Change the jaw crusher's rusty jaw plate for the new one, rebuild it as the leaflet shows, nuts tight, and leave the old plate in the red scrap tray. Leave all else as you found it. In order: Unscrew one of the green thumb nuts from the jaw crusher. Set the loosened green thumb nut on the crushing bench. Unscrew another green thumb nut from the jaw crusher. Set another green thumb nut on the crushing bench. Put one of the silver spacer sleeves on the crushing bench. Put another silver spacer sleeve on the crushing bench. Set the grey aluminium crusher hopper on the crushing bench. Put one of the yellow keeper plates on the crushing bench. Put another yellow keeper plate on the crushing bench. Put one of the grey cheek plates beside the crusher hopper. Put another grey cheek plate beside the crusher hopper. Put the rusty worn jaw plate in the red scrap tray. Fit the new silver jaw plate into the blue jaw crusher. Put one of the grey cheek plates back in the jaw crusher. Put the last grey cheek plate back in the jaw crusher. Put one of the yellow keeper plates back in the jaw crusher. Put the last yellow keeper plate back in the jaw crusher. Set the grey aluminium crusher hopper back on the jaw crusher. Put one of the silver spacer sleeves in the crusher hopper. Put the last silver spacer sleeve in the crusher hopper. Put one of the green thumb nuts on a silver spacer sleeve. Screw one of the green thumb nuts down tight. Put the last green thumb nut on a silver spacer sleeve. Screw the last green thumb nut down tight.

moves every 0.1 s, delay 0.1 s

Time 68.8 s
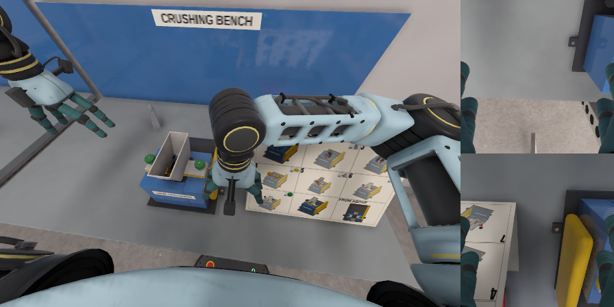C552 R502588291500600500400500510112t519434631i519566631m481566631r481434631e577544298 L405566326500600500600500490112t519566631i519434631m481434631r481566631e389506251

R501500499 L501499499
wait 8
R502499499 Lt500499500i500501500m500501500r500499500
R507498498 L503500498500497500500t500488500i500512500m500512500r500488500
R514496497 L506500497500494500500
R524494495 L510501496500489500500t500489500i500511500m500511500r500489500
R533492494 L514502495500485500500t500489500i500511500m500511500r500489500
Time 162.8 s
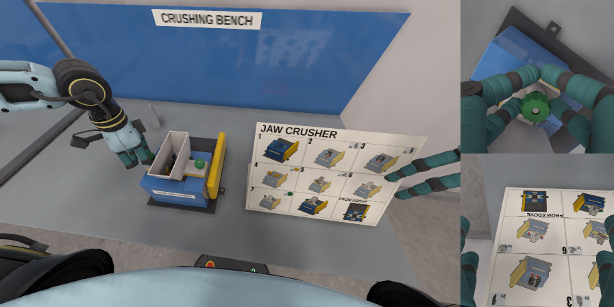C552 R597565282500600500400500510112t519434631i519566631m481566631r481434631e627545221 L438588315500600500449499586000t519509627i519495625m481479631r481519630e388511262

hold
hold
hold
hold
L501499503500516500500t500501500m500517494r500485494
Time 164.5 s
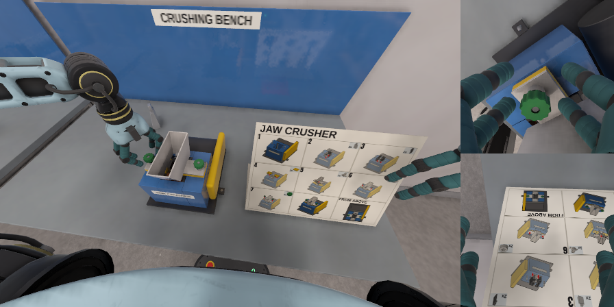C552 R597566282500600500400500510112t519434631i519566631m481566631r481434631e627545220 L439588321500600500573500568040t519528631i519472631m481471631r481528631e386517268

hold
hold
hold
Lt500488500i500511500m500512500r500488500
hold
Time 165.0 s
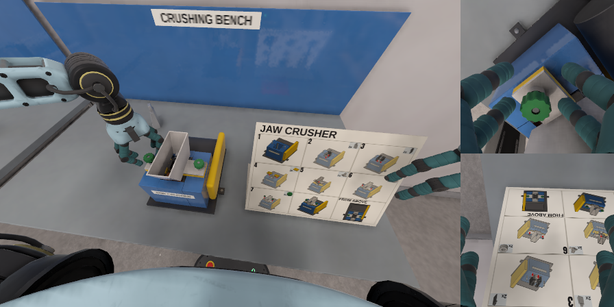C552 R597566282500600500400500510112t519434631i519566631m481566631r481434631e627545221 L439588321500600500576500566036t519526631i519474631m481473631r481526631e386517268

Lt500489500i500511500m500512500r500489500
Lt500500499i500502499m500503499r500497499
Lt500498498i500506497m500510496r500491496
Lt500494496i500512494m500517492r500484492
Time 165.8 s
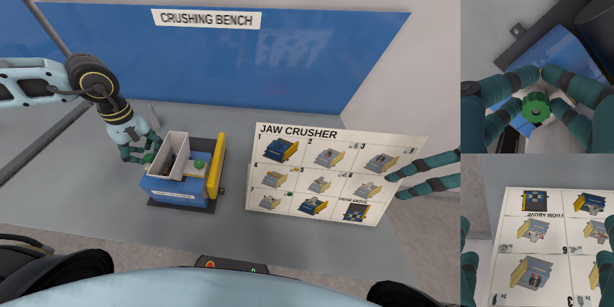C552 R597565282500600500400500510112t519434631i519566631m481566631r481434631e627545220 L439588321500600500575500566000t519510627i519495625m481479631r481519630e386517268

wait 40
L499499498500492499500
L498499497500476499500
L497499494500462500500e498499495
L497498493500454500500r500484494
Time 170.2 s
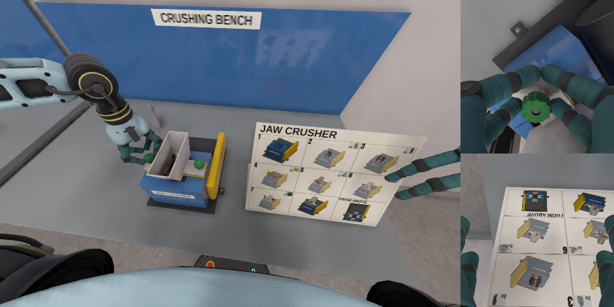C552 R597565282500600500400500510112t519434631i519566631m481566631r481434631e627545220 L438588321501600500565499576000t519510627i519495625m481479631r481519630e386517267

L498498492500452500500
L499498491500451500500
L500498491500450500500
L500498491500450500500
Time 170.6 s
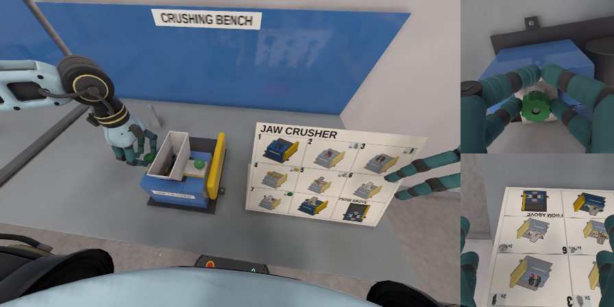C552 R597566282500600500400500510112t519434631i519566631m481566631r481434631e627545220 L438588318500600501516499599000t519510627i519495625m481479631r481519630e386516264

L501498491500450500500
L502497491500450500500
L503496493500459500500
L502497495500474500500
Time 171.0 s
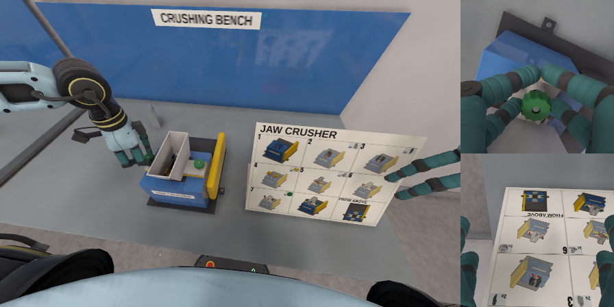C552 R597566282500600500400500510112t519434631i519566631m481566631r481434631e627545220 L438588316500600501460499591000t519510627i519495625m481479630r481519630e387512262

L501497498
hold
hold
hold
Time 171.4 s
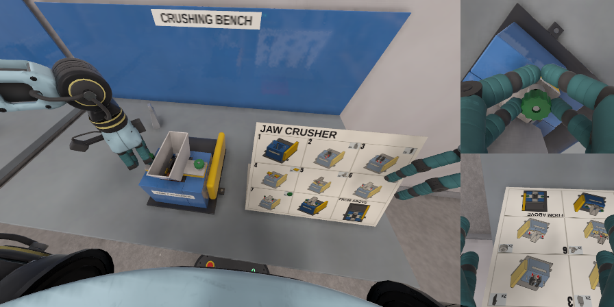C552 R597566282500600500400500510112t519434631i519566631m481566631r481434631e627545220 L438588315499600500446499584000t519510627i519495625m481480630r481519630e388511262

hold
L499498501500516499500t500501500i500498500m500515494r500486494
L498498504500532499500t500507502i500491503m500507497r500494497
L498498506500544499500t500514503i500481505m500497500r500504500
L498498507500548500500t500516504i500479506m500493501r500508501
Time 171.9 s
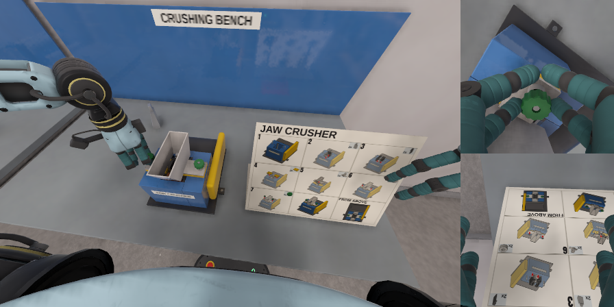C552 R597566282500600500400500510112t519434631i519566631m481566631r481434631e627545220 L438587316500600500465500594008t519514628i519491626m481479630r481520630e386513263

L499498506500548500500t500511502m500493501r500509501
L500500506500549500500m500494501
L501501506501549500500m500497500r500503500
L502501506501549500500m500499500
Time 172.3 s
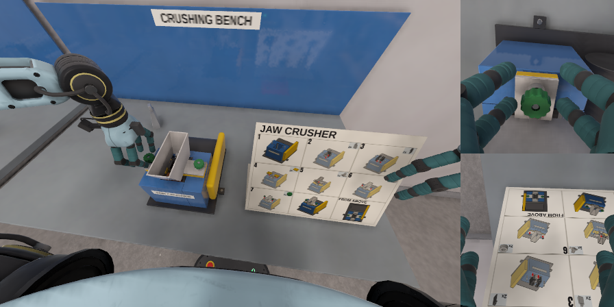C552 R597566282500600500400500510112t519434631i519566631m481566631r481434631e627545220 L437587318500600500520500598039t519528631i519473631m481472631r481528631e386516265

L503501506500549500500m500501500
L504500506500547500500
L503500504500533499500
L502500502501518499500
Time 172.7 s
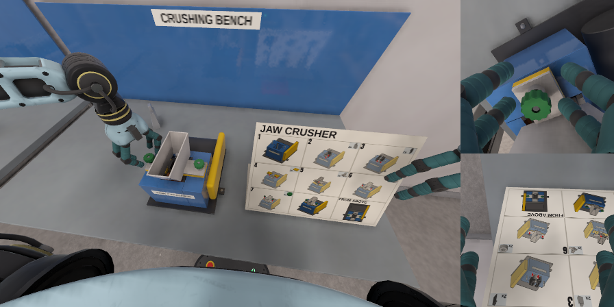C552 R597566282500600500400500510112t519434631i519566631m481566631r481434631e627545220 L439587321500600500569500573040t519528631i519472632m481472631r481528631e386517268

hold
hold
L500499499500500500500
hold
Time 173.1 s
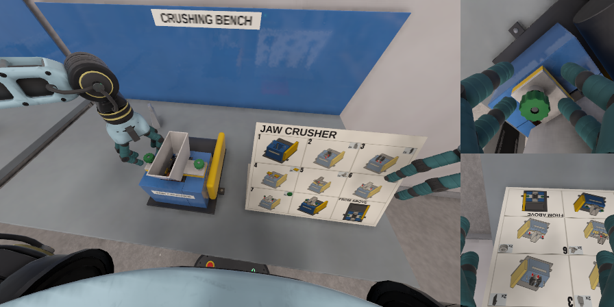C552 R597566282500600500400500510112t519434631i519566631m481566631r481434631e627545220 L439588321501600500576499565040t519528631i519472632m481472631r481528631e386517268

hold
Lt500488500i500513500m500513500r500488500
hold
Lt500489500i500508499m500508499r500489500
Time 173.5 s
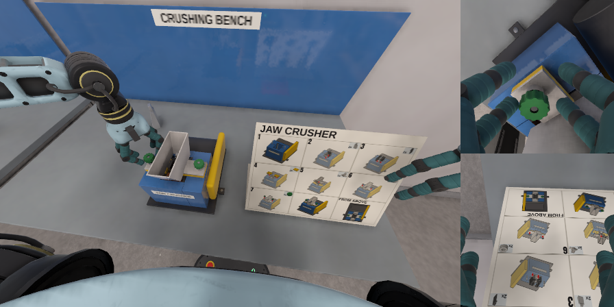C552 R597566282500600500400500510112t519434631i519566631m481566631r481434631e627545220 L439587321500600500575500566024t519519631i519480632m481478632r481521631e386517268

Lt500501499i500502498m500505498r500499499
L500500499t500499498i500507496m500511495r500493496
Lt500495496i500514493m500519492r500486493
Lt500493497m500519492r500485494
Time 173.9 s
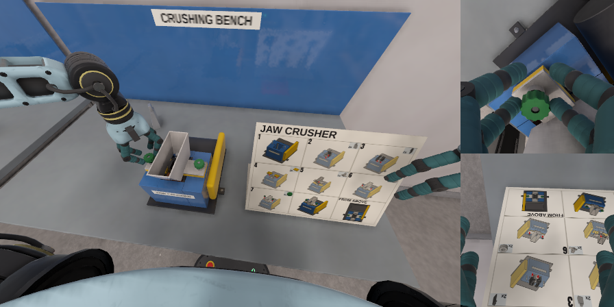C552 R597566282500600500400500510112t519434631i519566631m481566631r481434631e627545221 L439588321500600500576500566012t519516629i519488628m481479631r481519630e386517268

Li500509496
Li500503499m500518493
hold
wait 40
L499499498500491500500e498503500
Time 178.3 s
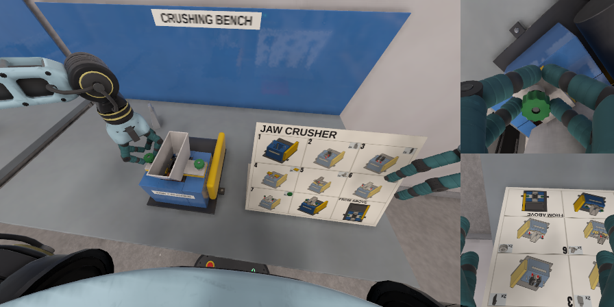C552 R597566282500600500400500510112t519434631i519566631m481566631r481434631e627545220 L439588321500600500576500566000t519511627i519496625m481480631r481519630e386517268

L497499496500476500500
L496499494500462500500
L496498493500454500500
L497499492500452500500
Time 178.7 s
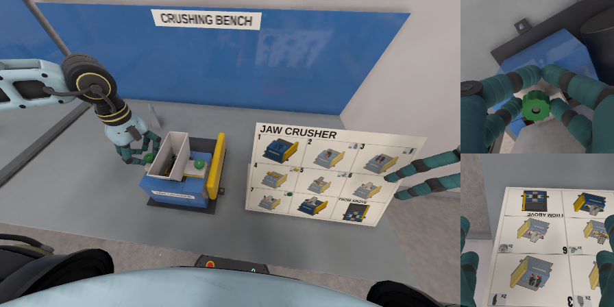C552 R597566282500600500400500510112t519434631i519566631m481566631r481434631e627545220 L438588320500600501548499587000t519511627i519496625m481480631r481519630e385518266

L498499491500451500500
L499499491500451500500
L500499491500450500500
L501499492499450500500
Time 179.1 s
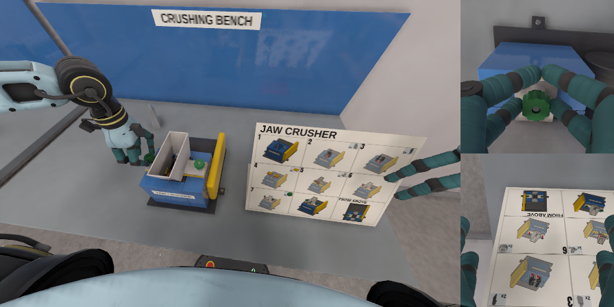C552 R597566282500600500400500510112t519434631i519566631m481566631r481434631e627545220 L437588317500600501494499600000t519511627i519496625m481480631r481519630e385515264

L502499492499450500500e504490495
L503499493500459500500
L502499496500475500500
hold
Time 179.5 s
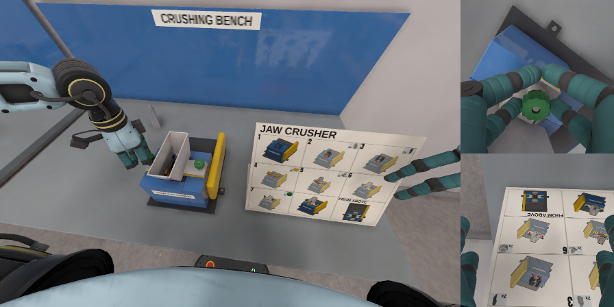C552 R597566282500600500400500510112t519434631i519566631m481566631r481434631e627545221 L438588315500600501448499586000t519511627i519496625m481480631r481519630e387512262

hold
L500499499500499500500
hold
hold
hold
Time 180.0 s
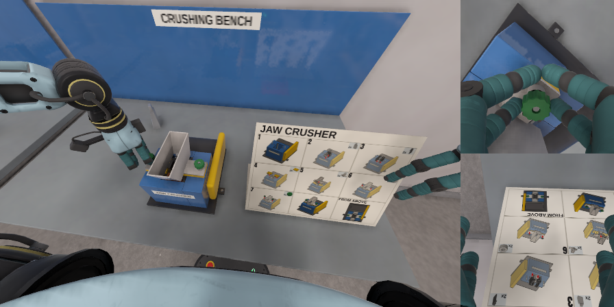C552 R597566282500600500400500510112t519434631i519566631m481566631r481434631e627545221 L438588315500600500446499584000t519511627i519496625m481480631r481519630e387512262

L499499502500516500500t500501500i500499501m500516494r500487495
L498499505500532500500t500506502i500491503m500509497r500494498
L498499506500544500500t500513503i500482505m500498499r500504500
L498498507500548499500t500515503i500478505m500493500r500509501
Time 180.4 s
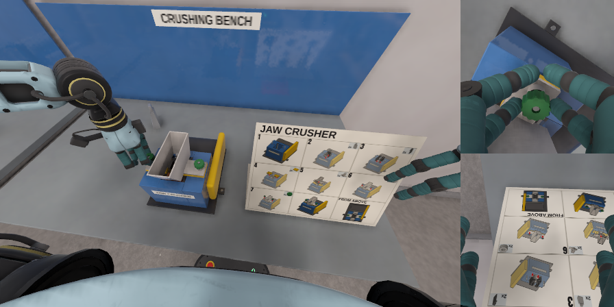C552 R597566282500600500400500510112t519434631i519566631m481566631r481434631e627545221 L438588316500600500471500596012t519517629i519489627m481479631r481519630e386514263

L499498507500549500500t500511502m500492500r500510501
L500499507500549500500t500506501m500493501r500507501
L501500507501549500500m500497501
L502500507501549499500r500501500
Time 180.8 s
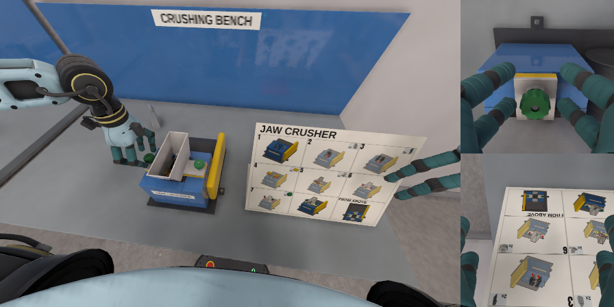C552 R597566282500600500400500510112t519434631i519566631m481566631r481434631e627545220 L437587319500600500527500596039t519528631i519473631m481471631r481528631e385516266

L504500506500549499500
L504500505500546500500
L503499504500533500500
L502499502501518500500
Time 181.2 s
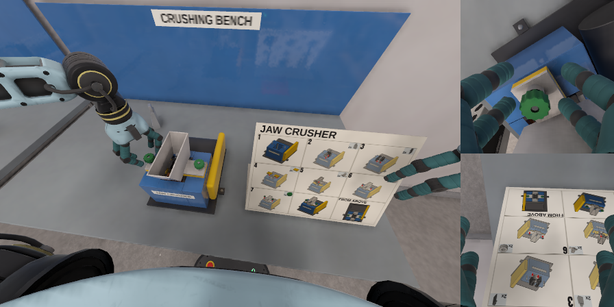C552 R597566282500600500400500510112t519434631i519566631m481566631r481434631e627545220 L439587321500600500571500570040t519528631i519472631m481471631r481528631e386517268

hold
L500500499
hold
hold
Lt500488500i500511500m500513499r500488500
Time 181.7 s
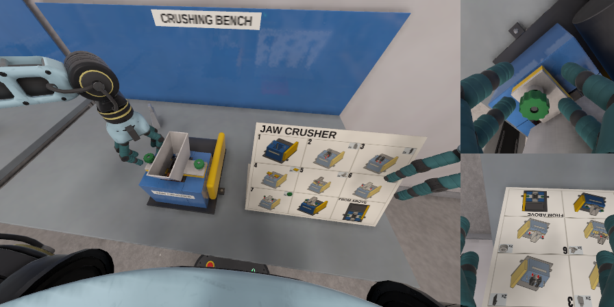C552 R597566282500600500400500510112t519434631i519566631m481566631r481434631e627545220 L439587322500600500576499566040t519528631i519472631m481471631r481528631e386517268

hold
Lt500489500i500511500m500512500r500488500
Lt500501499i500501499m500504498r500499499
Lt500500498i500505497m500510496r500494497
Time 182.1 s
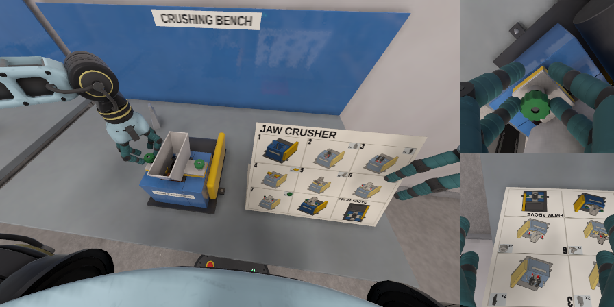C552 R597566282500600500400500510112t519434631i519566631m481566631r481434631e627545221 L439587322500600500576499566018t519517631i519483631m481477632r481520632e386517268

Lt500495497i500511495m500518493r500487494
Lt500493497i500512495m500519493r500485494
Lm500519493
Li500504498
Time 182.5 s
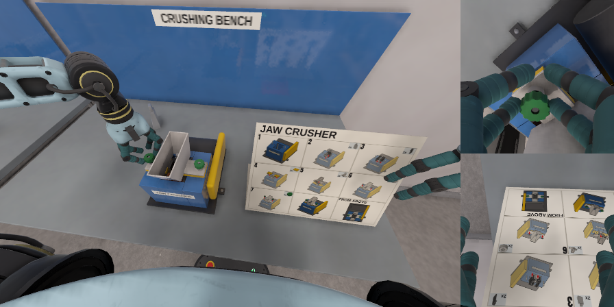C552 R597566282500600500400500510112t519434631i519566631m481566631r481434631e627545220 L439587321500600500576500566003t519512628i519493626m481478631r481518630e386517268

Li500501500
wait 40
L499499498500491500500
L498499496500476500500e498501497
L497499494500462500500
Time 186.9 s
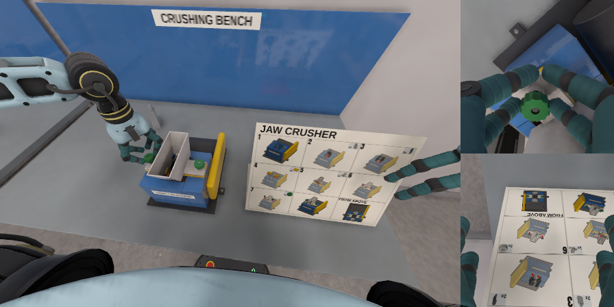C552 R597566282500600500400500510112t519434631i519566631m481566631r481434631e627545220 L439588321500600500572500569002t519511627i519494626m481478631r481518630e386517268

L496499493500454500500
L497499491500451500500
L498499490500451500500
L499499490500450500500
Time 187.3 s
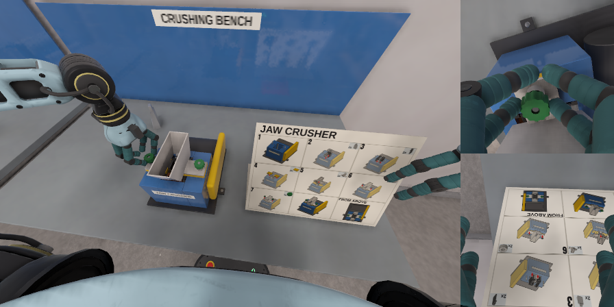C552 R597566282500600500400500510112t519434631i519566631m481566631r481434631e627545220 L437588319500600500529500596002t519511627i519494626m481479631r481518630e385517265

L500499491500450500500
L501499491500450500500
L502499491500450500500e504491494
L503499493500458500500
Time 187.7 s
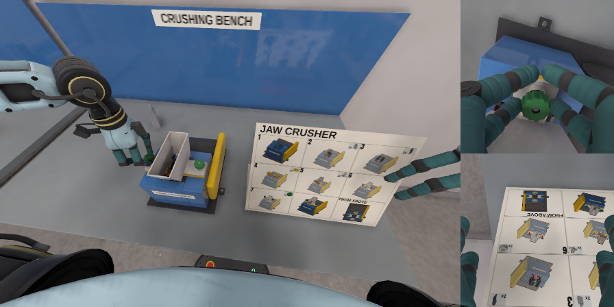C552 R597566282500600500400500510112t519434631i519566631m481566631r481434631e627545220 L437588316500600501473499596002t519511627i519494626m481479631r481518630e386514262

L502500495500474500500
hold
hold
hold
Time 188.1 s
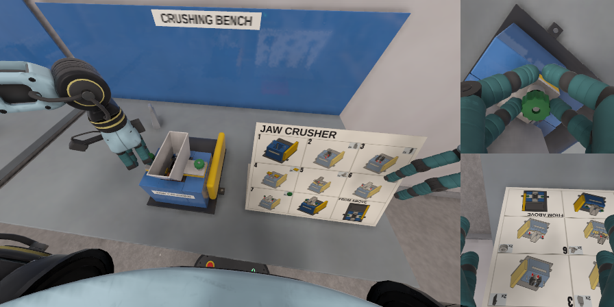C552 R597566282500600500400500510112t519434631i519566631m481566631r481434631e627545221 L438587315499600501446499584002t519511627i519494626m481479630r481519630e386512262

hold
hold
L500500502500515500500t500501500i500499500m500515494r500488495
L499500504500531500500t500507502i500491503m500507498r500495498
L499499507500543500500t500514503i500482505m500497500r500505500
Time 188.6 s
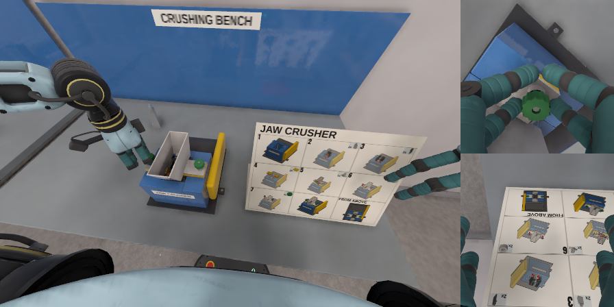C552 R597566282500600500400500510112t519434631i519566631m481566631r481434631e627545221 L438588315499600501453499588003t519512627i519493626m481479630r481519630e386513263

L499499508500548500500t500515503i500480505m500493501r500509501
L500499508500550500500m500492501r500509501
L500500508500550500500t500505501m500493500
L501500507500549500500m500497500r500502500
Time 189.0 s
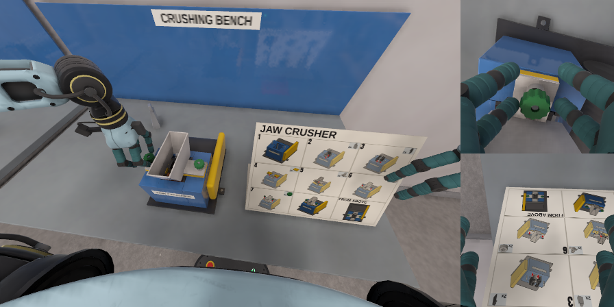C552 R597566282500600500400500510112t519434631i519566631m481566631r481434631e627545220 L437587318500600500506500600037t519527631i519474631m481473631r481527631e385516265

L502499507500549500500m500499500
L503500506500549500500m500501500
L503500505500547499500
L502500503501533499500
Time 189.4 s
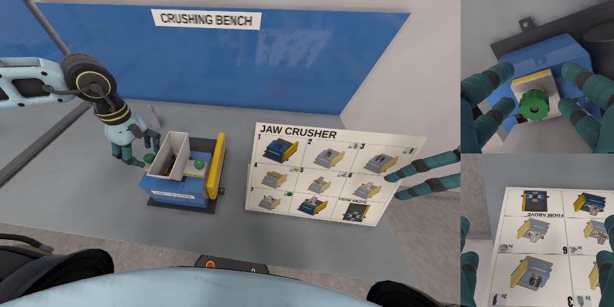C552 R597566282500600500400500510112t519434631i519566631m481566631r481434631e627545220 L438587321500600500559500581040t519528631i519472631m481471631r481528631e386517268

L501499501501518499500
hold
L500500499
hold
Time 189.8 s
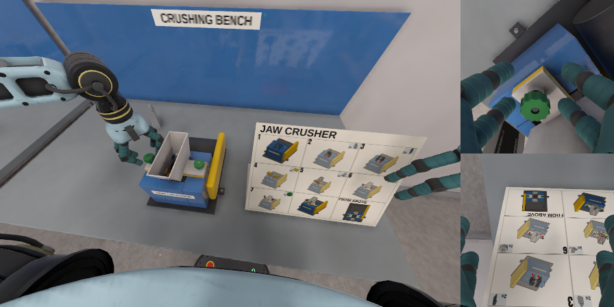C552 R597566282500600500400500510112t519434631i519566631m481566631r481434631e627545220 L439587321501600500576499565040t519528631i519472631m481471631r481528631e385518268

hold
Lt500488500i500512500m500512500r500489500
hold
Lt500489500i500511500m500512500r500489500
Lt500499499i500503498m500504498r500497499
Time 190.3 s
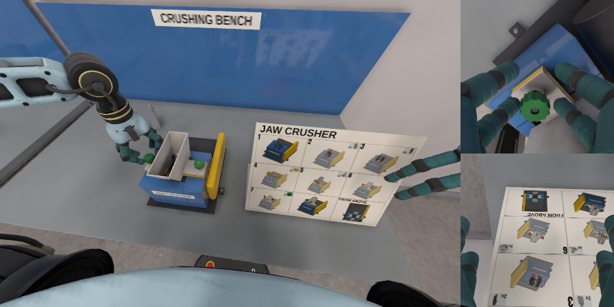C552 R597566282500600500400500510112t519434631i519566631m481566631r481434631e627545220 L439587321501600500576499566021t519518631i519481631m481478632r481520631e385518268

Lt500497498i500507497m500510496r500492497
Lt500493496i500513493m500518492r500485493
Lt500492496i500514493m500519492r500484493
Li500510496
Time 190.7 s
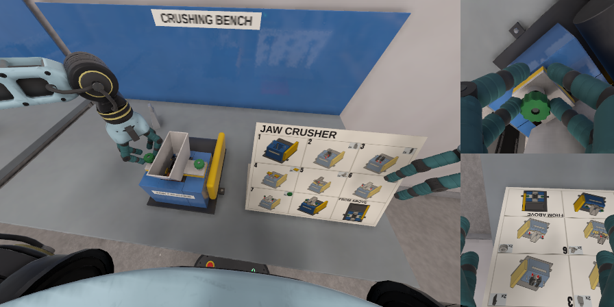C552 R597566282500600500400500510112t519434631i519566631m481566631r481434631e627545220 L439588321501600500576499565006t519512628i519491627m481479631r481519630e386518268

Lt500498499i500504499m500518493r500485494
Li500501500
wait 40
L499499498500491500500
L498499496500476500500
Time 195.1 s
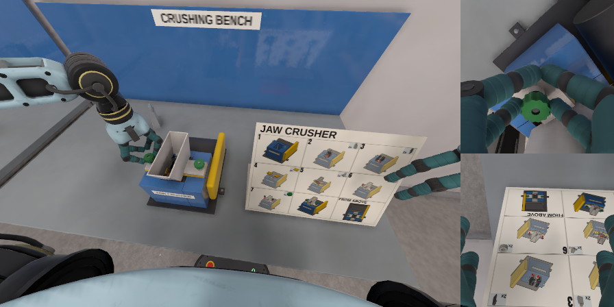C552 R597566282500600500400500510112t519434631i519566631m481566631r481434631e627545220 L439588321501600500575499566000t519510627i519496625m481479631r481518630e386518268

L497498494500462500500e498499495
L497498493500454500500
L497498492500451500500
L498499492500451500500
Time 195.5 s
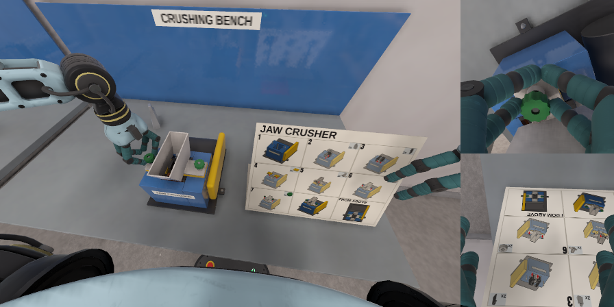C552 R597566282500600500400500510112t519434631i519566631m481566631r481434631e627545220 L438588320500600501542499591000t519510627i519496625m481479631r481518630e385518266

L500499491500450500500
L501499491500450500500
L502499490500450500500
L503498490499450500500
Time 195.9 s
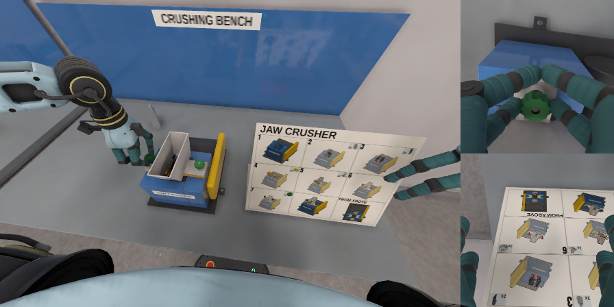C552 R597566282500600500400500510112t519434631i519566631m481566631r481434631e627545221 L437588317500600501487499599000t519510627i519496625m481479631r481518630e385515263

L504498492499459500500e504492496
L503498495500474500500
L502498497500488500500
hold
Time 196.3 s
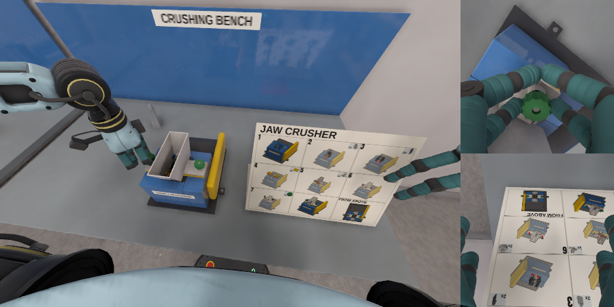C552 R597566282500600500400500510112t519434631i519566631m481566631r481434631e627545220 L438588315500600501447499585000t519510627i519496625m481480630r481519630e386513262

hold
hold
hold
L500499502500516500500t500501500i500499500m500516494r500485494
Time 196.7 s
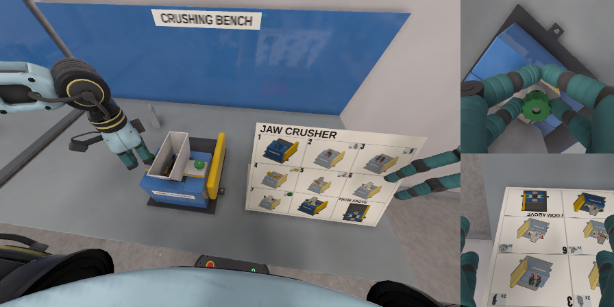C552 R597566282500600500400500510112t519434631i519566631m481566631r481434631e627545220 L438588315500600500446500584000t519510627i519496625m481480630r481519630e386513262

L499499504500532500500t500506502i500492503m500508497r500493498
L499499506500544500500t500514504i500482505m500497500r500504500
L500499507500548500500t500516504i500478506m500492501r500509501
L501499507500550500500t500512502m500491501r500509501
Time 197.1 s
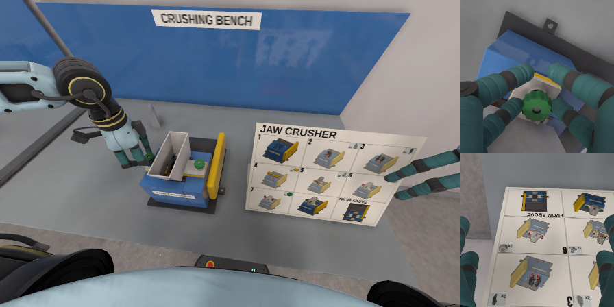C552 R597566282500600500400500510112t519434631i519566631m481566631r481434631e627545220 L437587317500600500484500599024t519522631i519482630m481478631r481522630e385515264

L501500507500550499500
L501500507500549499500i500495500m500497500r500503500
L502500507501549499500
L503499507501549500500
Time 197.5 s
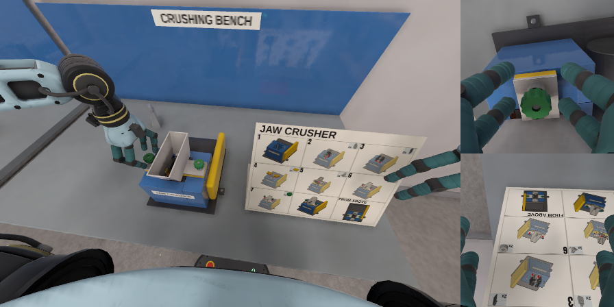C552 R597566282500600500400500510112t519434631i519566631m481566631r481434631e627545220 L438587319500600500541500591040t519528631i519472631m481471631r481528631e385517266

L503500505501547500500
L503499503501533500500
L501499501500518500500
hold
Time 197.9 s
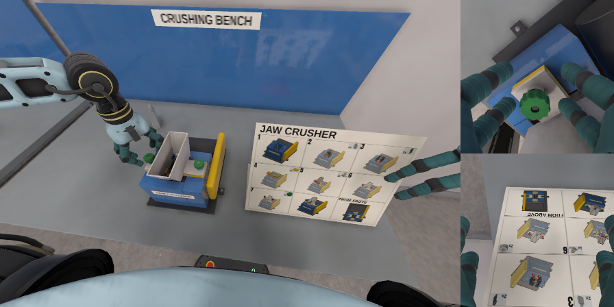C552 R597566282500600500400500510112t519434631i519566631m481566631r481434631e627545220 L439587321500600500575500567040t519528631i519472631m481472631r481528631e385518268

hold
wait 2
Lt500488500i500512500m500512500r500489500
hold
Lt500489500i500512500m500512500r500488500
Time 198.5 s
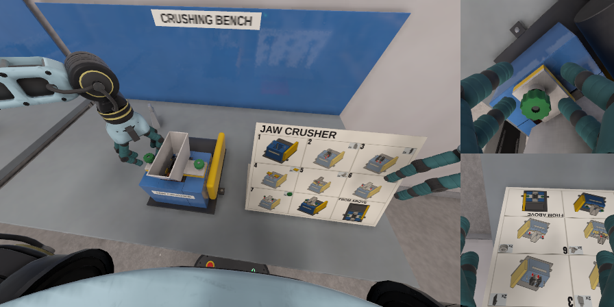C552 R597566282500600500400500510112t519434631i519566631m481566631r481434631e627545220 L439587321500600500576500565030t519522631i519476631m481476631r481524631e386518268

Li500505500m500500499r500495500
L500500500t500499499i500502499m500505498r500497499
Lt500496498i500507497m500512496r500490497
L499500498501491500500t500492496i500513494m500520493r500484493
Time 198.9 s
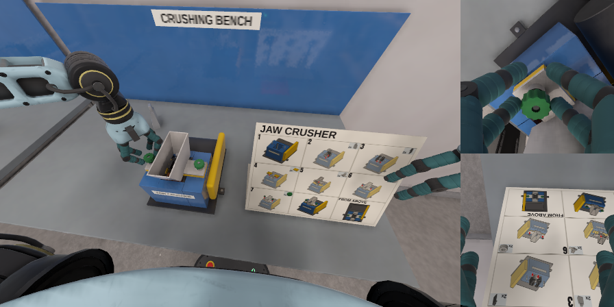C552 R597566282500600500400500510112t519434631i519566631m481566631r481434631e627545220 L439587321500600500576500566015t519515631i519484631m481477632r481520631e386518268

L497500496501476500500t500490496i500516493m500523491r500481492
L495500495500463500500t500493497i500511495e496502494
L495500493500455499500t500497499
L496500492500452500500m500521492
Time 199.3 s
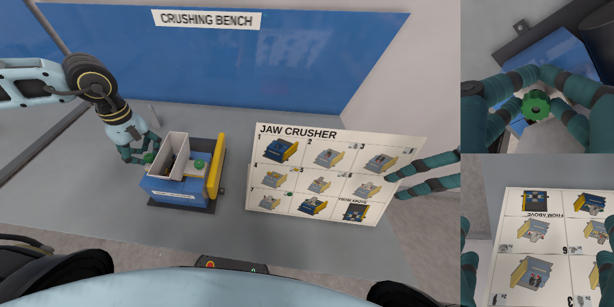C552 R597566282500600500400500510112t519434631i519566631m481566631r481434631e627545220 L438587320500600500555500584000t519508627i519495626m481479631r481519631e385518267

L497500492500451500500
L499500492500450500500
L500499492500450500500
L501499492500451500500
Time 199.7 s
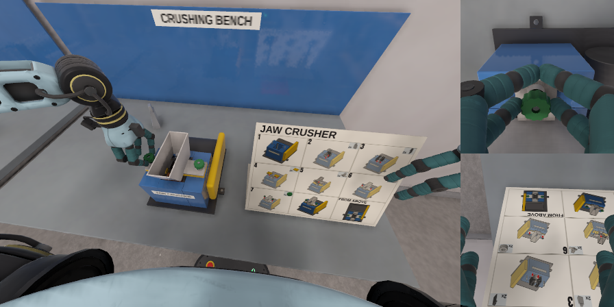C552 R597566282500600500400500510112t519434631i519566631m481566631r481434631e627545221 L437587318500600501501499600000t519508628i519495626m481479631r481519631e385516264

L502498492500451500500
L502498493500459500500
L502498496500474500500
hold
